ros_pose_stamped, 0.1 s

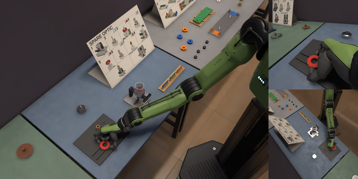R 703 -185 16, 43 44 -79, 72 -69 0, 29, tips 16 16 107, 16 77 108, 6 43 74, -10 40 66. Base. Camera 751 362 1157, -21 -57 -79, -94 35 0
pose: {position: {x: 0.7026, y: -0.1848, z: 0.0162}, orientation: {x: -0.871, y: -0.369, z: -0.299, w: 0.129}}
gripper: {position: 0.0290}
thumb: {thumb_x: 0.0159, thumb_y: 0.0163, thumb_z: 0.1074}
index: {index_x: 0.0161, index_y: 0.0773, index_z: 0.1079}
middle: {middle_x: 0.0062, middle_y: 0.0434, middle_z: 0.0742}
ring: {ring_x: -0.0099, ring_y: 0.0400, ring_z: 0.0661}
base: {forward: 0.0000, left: 0.0000, turn_left: 0.000}

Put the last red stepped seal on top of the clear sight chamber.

pose: {position: {x: 0.7026, y: -0.1849, z: 0.0162}, orientation: {x: -0.870, y: -0.369, z: -0.299, w: 0.129}}
gripper: {position: 0.0228}
thumb: {thumb_x: 0.0169, thumb_y: 0.0213, thumb_z: 0.1063}
index: {index_x: 0.0171, index_y: 0.0723, index_z: 0.1079}
middle: {middle_x: 0.0062, middle_y: 0.0432, middle_z: 0.0745}
ring: {ring_x: -0.0098, ring_y: 0.0399, ring_z: 0.0665}
base: {forward: -0.0001, left: 0.0000, turn_left: 0.001}
